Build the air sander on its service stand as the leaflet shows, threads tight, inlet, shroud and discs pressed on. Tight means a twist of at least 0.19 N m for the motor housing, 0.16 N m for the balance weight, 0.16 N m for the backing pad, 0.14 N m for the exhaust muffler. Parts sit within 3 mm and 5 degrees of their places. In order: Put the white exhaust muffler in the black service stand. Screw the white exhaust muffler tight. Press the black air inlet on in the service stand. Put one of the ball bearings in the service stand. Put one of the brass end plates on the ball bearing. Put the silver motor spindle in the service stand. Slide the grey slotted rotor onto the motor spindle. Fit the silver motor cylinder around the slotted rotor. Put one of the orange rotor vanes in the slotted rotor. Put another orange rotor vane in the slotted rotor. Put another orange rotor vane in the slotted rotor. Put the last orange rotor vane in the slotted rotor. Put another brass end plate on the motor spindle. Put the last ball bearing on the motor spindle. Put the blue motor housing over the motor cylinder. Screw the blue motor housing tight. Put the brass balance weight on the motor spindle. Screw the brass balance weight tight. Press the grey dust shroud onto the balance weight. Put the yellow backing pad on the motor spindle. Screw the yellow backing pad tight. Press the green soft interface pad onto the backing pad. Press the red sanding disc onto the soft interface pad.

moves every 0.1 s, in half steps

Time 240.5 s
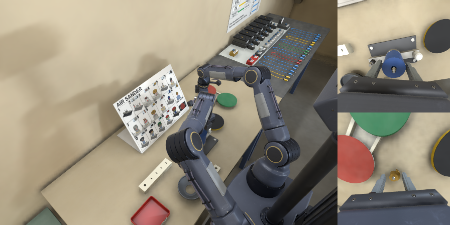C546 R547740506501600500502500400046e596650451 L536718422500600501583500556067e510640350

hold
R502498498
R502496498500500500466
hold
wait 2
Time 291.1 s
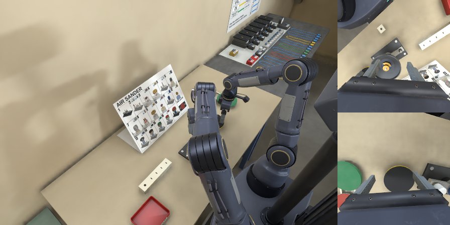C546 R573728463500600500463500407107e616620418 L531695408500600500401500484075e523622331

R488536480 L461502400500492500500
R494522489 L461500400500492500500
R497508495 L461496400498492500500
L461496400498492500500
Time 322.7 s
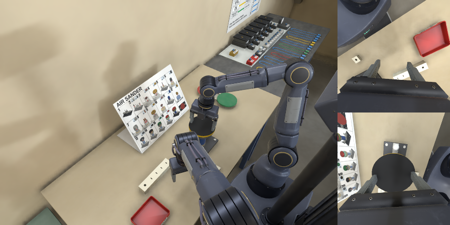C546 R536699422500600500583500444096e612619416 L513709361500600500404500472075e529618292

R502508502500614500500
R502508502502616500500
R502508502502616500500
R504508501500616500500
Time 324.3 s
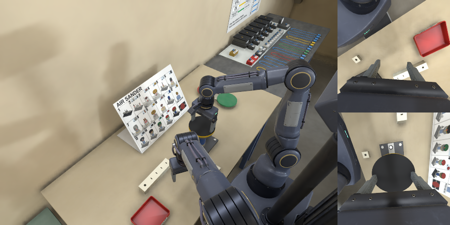C546 R537700423500600500433500574096e609617407 L513709361500600500404500472075e529618292

R502510500500612502500
R502510500500580502500
R502510500500554500500
R502510500500538500500
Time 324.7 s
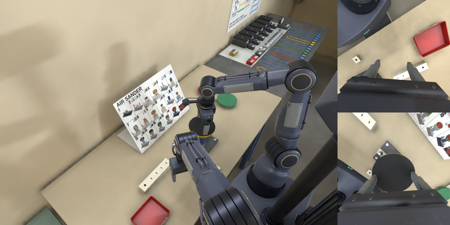C546 R537700423499600500489500599096e609616405 L513709361500600500404500472075e529618292

R502510500500536500500
R502510500500536500500e492496483
R502510498500534500500e484494462
R502510498500528500500e480494451
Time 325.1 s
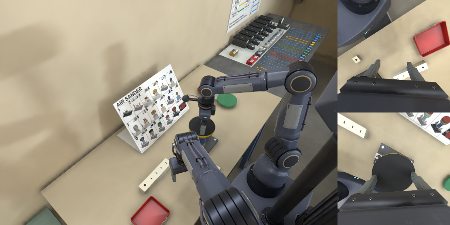C546 R537700422499600500515500599096e607615401 L513709361500600500404500472075e529618292

R500510500500516500500e485496466
hold
hold
R502500500
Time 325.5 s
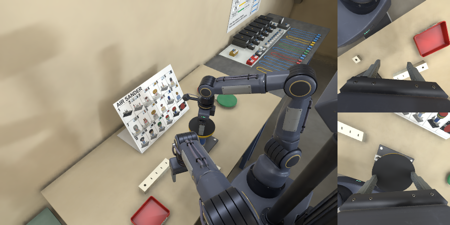C546 R537700422500600500521500598096e606615397 L513709361500600500404500472075e529618292

R502492500500492502500
R502490500500452502500
R502494498500408500500
R502498500502386500500
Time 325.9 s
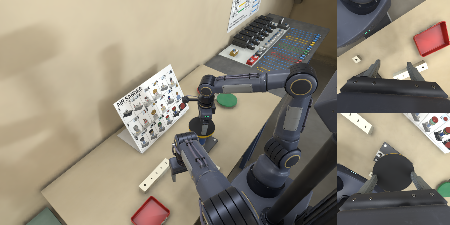C546 R537699422499600500497500600096e607615399 L513709361500600500404500472075e529618292

R502498500500384500500
R502498498500380500500
R502498498500382500500
R502498500500382500500
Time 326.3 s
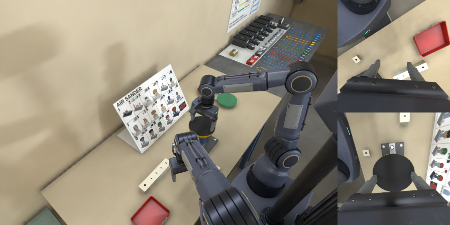C546 R537698423500600500415500553096e609616403 L513709361500600500404500472075e529618292

R502500500500382500500
R502500500500382500500
R502498498500384500500
R502498498500380500500
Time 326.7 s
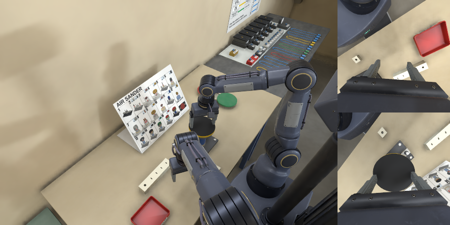C546 R537698423500600500405500469096e610616406 L513709361500600500404500472075e529618292

R504498499500380500500
R504498499500382500500
R502498500500380500500
R502500500500382500500
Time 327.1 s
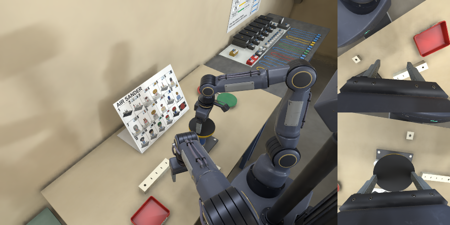C546 R537698423500600500464500407096e611617409 L513709361500600500404500472075e529618292

R502500500500382500500
R502498498502380500500
R502498498502380500500
R502498500500382500500e501500504
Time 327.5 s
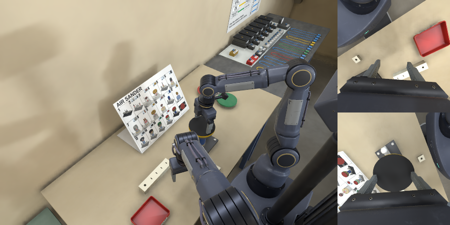C546 R536698422500600501550501414096e611618411 L513709361500600500404500472075e529618292

R502500500500384500500
R502498498500382500500
R502498500500382500500
R500500500500382500500
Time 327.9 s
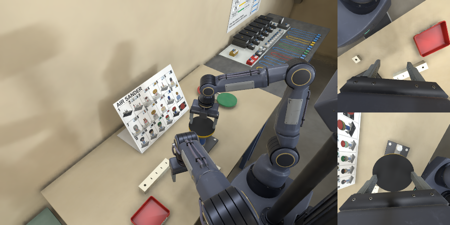C546 R537698422500600501598500482096e612618413 L513709361500600500404500472075e529618292

R500500500500380500500
R500500500500384500500
R502498498500388502500
R502498498500430502500
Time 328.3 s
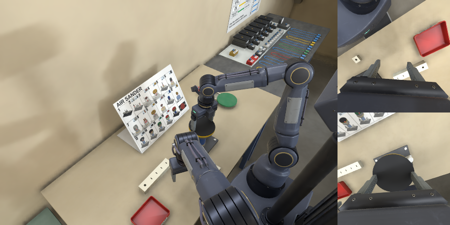C546 R537698422499600500577500563096e612619415 L513709361500600500404500472075e529618292

hold
R502500500500496500500
hold
hold
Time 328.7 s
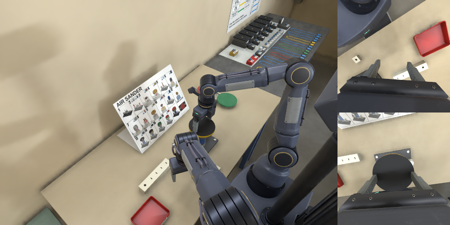C546 R537698422499600500569500572096e612619415 L513709361500600500404500472075e529618292

R502506498
R504512497500508500500
R502508500500550500500
R502502498500594500500
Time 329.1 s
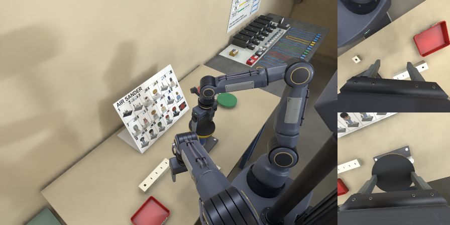C546 R537700422499600501585500553096e612619415 L513709361500600500404500472075e529618292

R502502498500616500500
R502502498500620500500
R502502500500620500500
R502502500500620500500
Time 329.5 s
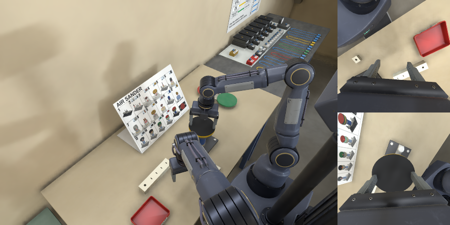C546 R537700422500600501595500469096e611618413 L513709361500600500404500472075e529618292

R502502500500620500500
R502504500500622502500
R502504500500620502500
R502504500500618500500e494496483
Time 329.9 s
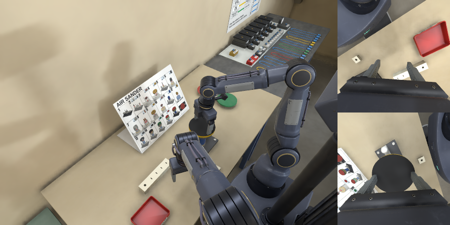C546 R537700422500600500535500406096e611618411 L513709361500600500404500472075e529618292

R502504500500616500500
R502504500500618500500
R500504502500620500500
R500504502500616500500
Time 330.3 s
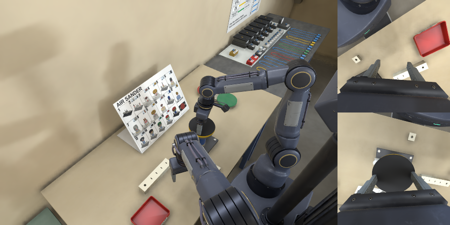C546 R536700422500600500451500413096e610617408 L513709361500600500404500472075e529618292

R500504502500620500500
R502504502500618500500
R502504502502618500500
R502504500502616500500
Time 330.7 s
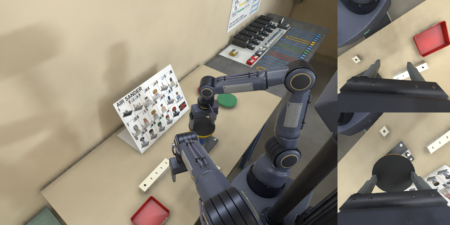C546 R536700423500600500402500482096e609616406 L513709361500600500404500472075e529618292

R504504499500618500500
R504504499500620500500
R504504499500618500500
R504504499500618500500e491496477
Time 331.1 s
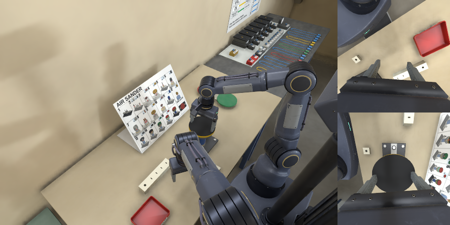C546 R537700423499600499417500555096e608616403 L513709361500600500404500472075e529618292

R504504499500620500500
R504504499500620500500
R504504499500618500500
R504504499500612500500
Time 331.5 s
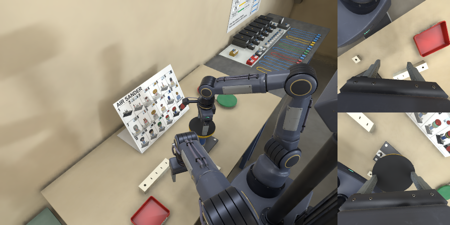C546 R537700422499600500501500600096e607615398 L513709361500600500404500472075e529618292

R502504500500568500500
R502504500500524498500
hold
R504504499500500500500
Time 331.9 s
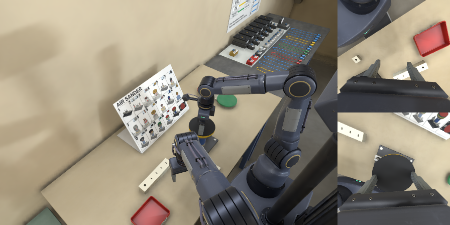C546 R537700422499600500521500598096e605615396 L513709361500600500404500472075e529618292

hold
R504502499
R504496499
R506492499500492500500
